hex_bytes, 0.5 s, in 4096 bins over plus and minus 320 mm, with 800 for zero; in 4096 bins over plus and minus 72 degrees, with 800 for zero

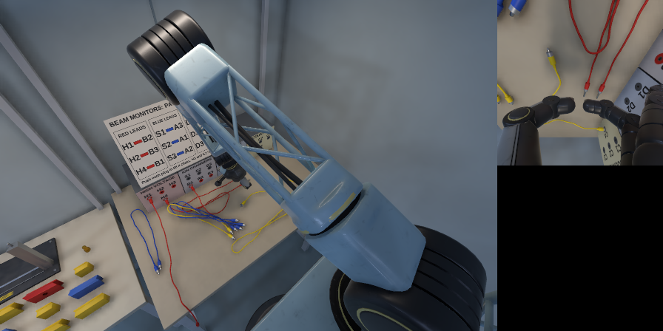R -45 850 663, 18 95 27, -68 -7 73, 11, tips 0 -20 156, 30 121 161, 0 15 157, -30 123 158. Camera 952, 0 75 67, 100 0 0

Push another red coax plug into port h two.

81783783B6D38893F4E4A80080A7FF8008018018007FB800800800800
